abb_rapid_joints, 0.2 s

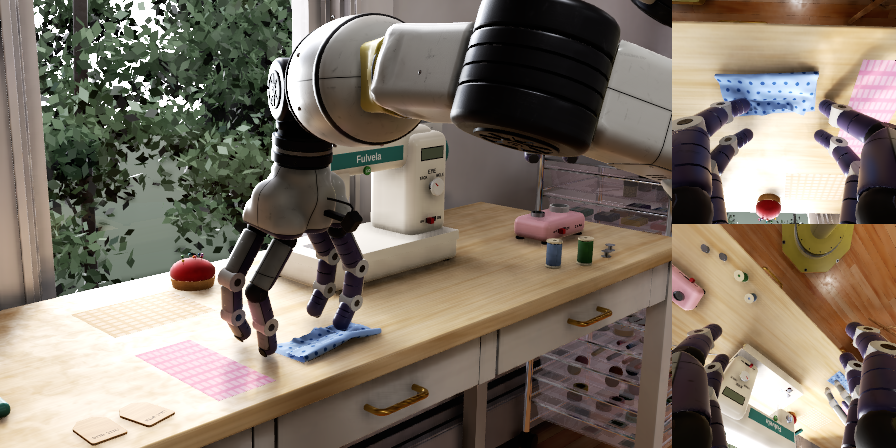R joints 124 15 -90 92 -58 98 141, 571 0 1016, 0 0 -100, -48 88 0, 202, tips 29 -117 235, 29 116 235, -29 116 235, -29 -116 235. L joints 121 47 -119 91 -73 78 112, 785 435 788, 10 -4 -99, 28 96 -1, 114, tips 29 70 234, 29 -69 235, -29 -70 235, -29 69 235. Torso joints 385. Camera 139 1418 1209, 49 -84 -23, -86 -50 0
T_ROB_R: MoveAbsJ [124.5,14.8,-89.5,91.5,-58.1,97.5,140.6], vmax, fine, tool0;
T_ROB_R: g_MoveTo 201.7;
T_ROB_R: Set_thumb [29.5,-116.6,234.6];
T_ROB_R: Set_index [29.5,116.4,234.7];
T_ROB_R: Set_middle [-29.5,116.4,234.7];
T_ROB_R: Set_ring [-29.5,-116.4,234.7];
T_ROB_L: MoveAbsJ [121.0,47.1,-118.9,91.1,-72.5,77.6,112.1], vmax, fine, tool0;
T_ROB_L: g_MoveTo 113.6;
T_ROB_L: Set_thumb [29.4,70.0,234.4];
T_ROB_L: Set_index [29.5,-69.2,235.0];
T_ROB_L: Set_middle [-29.5,-69.5,234.6];
T_ROB_L: Set_ring [-29.5,69.3,234.6];
Set_torso [384.5];

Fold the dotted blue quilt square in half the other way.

T_ROB_R: Set_index [29.5,116.3,234.7];
T_ROB_R: Set_middle [-29.5,116.3,234.7];
T_ROB_L: MoveAbsJ [121.0,47.0,-119.0,91.2,-72.9,77.5,112.3], vmax, fine, tool0;
T_ROB_L: g_MoveTo 111.6;
T_ROB_L: Set_thumb [29.4,69.8,234.4];
T_ROB_L: Set_index [29.5,-67.8,235.2];
T_ROB_L: Set_middle [-29.5,-70.0,234.6];
T_ROB_L: Set_ring [-29.5,69.8,234.7];
